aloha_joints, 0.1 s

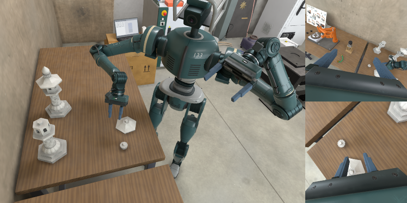R joints 42 64 -54 130 -128 78 46, 416 -232 986, 41 10 -90, 25 -97 0, 43. L joints 85 55 -28 121 -95 90 30, 435 199 1386, 74 -45 -50, -52 -85 0, 110. Torso joints 481. Base. Camera 995 170 1770, -69 -24 -69, -41 90 10
[1.483, 0.962, -0.490, 2.116, -1.662, 1.575, 0.530, 1.00, 0.731, 1.118, -0.940, 2.277, -2.235, 1.358, 0.798, 0.39, 0.481, 0.000, 0.000, 0.000]

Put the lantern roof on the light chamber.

[1.484, 0.962, -0.490, 2.116, -1.662, 1.575, 0.530, 1.00, 0.628, 1.173, -0.983, 2.383, -2.310, 1.279, 0.789, 0.39, 0.481, 0.000, 0.000, 0.000]
